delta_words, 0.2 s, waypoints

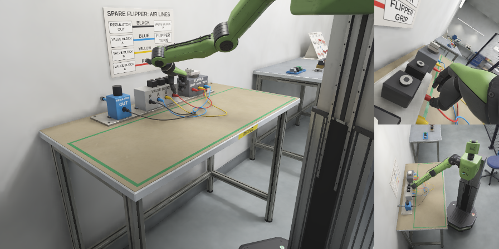R -48 315 1249, 5 98 18, 69 -16 71, 25, tips 15 27 125, 24 67 125, 6 67 125, -10 40 65. Base. Camera 1245, 0 37 93, 100 1 0

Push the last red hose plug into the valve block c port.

R right 8 up 24 near 10 tipaway 4 ccw 2 tipleft 1 close 2t500501500i500499500m500500500r500500500 B500500500
